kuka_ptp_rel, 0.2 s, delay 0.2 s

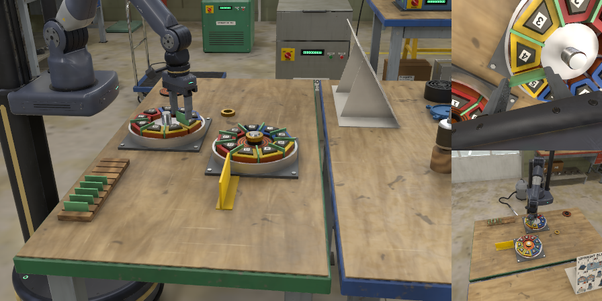R joints 23 43 92 0 44 107, 471 -171 98, 1 0 -100, -77 64 -1, 57. Torso joints 590. Base. Camera 813 -1547 641, -14 89 -43, 99 14 -3

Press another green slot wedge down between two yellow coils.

PTP_REL {A1 -0.05, A2 1.39, A3 0.16, A4 0.00, A5 -1.55, A6 0.05}
GRIP(49.0)
